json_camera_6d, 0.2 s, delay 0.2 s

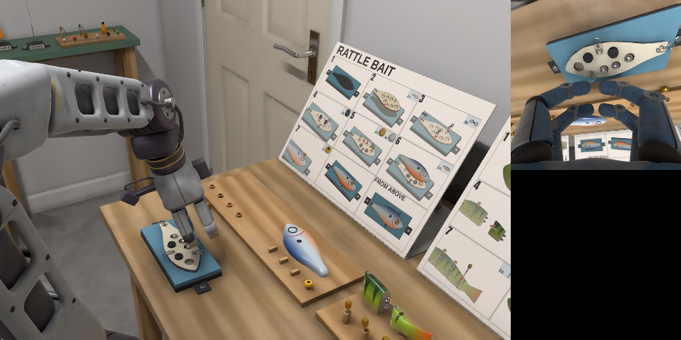R -91 108 871, 28 78 55, -29 -48 83, 10, tips 18 -14 131, 18 12 130, -18 11 130, -18 -11 131. Camera 589, 0 -86 -50
{"arm": {"position": [-0.091, 0.108, 0.871], "rotation": [-0.914, 0.395, -0.093, -0.291, -0.480, 0.828], "gripper": 0.010, "thumb": [0.018, -0.014, 0.131], "index": [0.018, 0.012, 0.130], "middle": [-0.018, 0.011, 0.130], "ring": [-0.018, -0.011, 0.131]}}

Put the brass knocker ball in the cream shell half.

{"arm": {"position": [-0.085, 0.058, 0.949], "rotation": [-0.818, 0.569, -0.086, -0.403, -0.459, 0.792], "gripper": 0.022, "thumb": [0.018, -0.019, 0.130], "index": [0.018, 0.019, 0.131], "middle": [-0.018, 0.019, 0.131], "ring": [-0.018, -0.019, 0.131]}}
